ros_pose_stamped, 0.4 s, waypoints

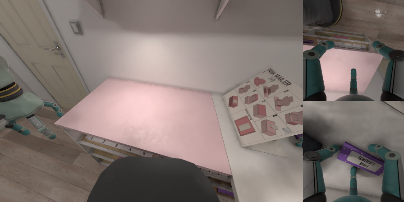R 337 -758 16, 0 0 -100, 93 -36 0, 82, tips 0 -49 146, 43 25 147, -43 24 147. L 313 411 190, 0 0 -100, -42 91 0, 105, tips 0 60 147, 53 -30 147, -53 -30 147. Base. Camera 107 3 518, 75 3 -66, 5 -100 0
right_pose: {position: {x: 0.3375, y: -0.7584, z: 0.0156}, orientation: {x: -0.823, y: -0.567, z: -0.001, w: 0.001}}
right_gripper: {position: 0.0819}
right_thumb: {thumb_x: 0.0000, thumb_y: -0.0485, thumb_z: 0.1463}
right_index: {index_x: 0.0427, index_y: 0.0246, index_z: 0.1467}
right_middle: {middle_x: -0.0425, middle_y: 0.0245, middle_z: 0.1466}
left_pose: {position: {x: 0.3133, y: 0.4108, z: 0.1897}, orientation: {x: 0.216, y: -0.976, z: -0.001, w: 0.001}}
left_gripper: {position: 0.1051}
left_thumb: {thumb_x: 0.0000, thumb_y: 0.0602, thumb_z: 0.1471}
left_index: {index_x: 0.0527, index_y: -0.0299, index_z: 0.1468}
left_middle: {middle_x: -0.0528, middle_y: -0.0301, middle_z: 0.1466}
base: {forward: 0.0000, left: 0.0000, turn_left: 0.000}

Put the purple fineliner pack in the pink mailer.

right_pose: {position: {x: 0.3381, y: -0.7582, z: 0.0147}, orientation: {x: -0.823, y: -0.567, z: -0.001, w: 0.001}}
right_gripper: {position: 0.0694}
right_thumb: {thumb_x: 0.0000, thumb_y: -0.0409, thumb_z: 0.1463}
right_index: {index_x: 0.0369, index_y: 0.0206, index_z: 0.1467}
right_middle: {middle_x: -0.0370, middle_y: 0.0212, middle_z: 0.1466}
left_pose: {position: {x: 0.3135, y: 0.4107, z: 0.1897}, orientation: {x: 0.216, y: -0.976, z: 0.000, w: 0.001}}
left_gripper: {position: 0.1056}
left_thumb: {thumb_x: 0.0000, thumb_y: 0.0599, thumb_z: 0.1470}
left_index: {index_x: 0.0526, index_y: -0.0299, index_z: 0.1470}
left_middle: {middle_x: -0.0532, middle_y: -0.0302, middle_z: 0.1466}
base: {forward: 0.0000, left: 0.0000, turn_left: 0.001}
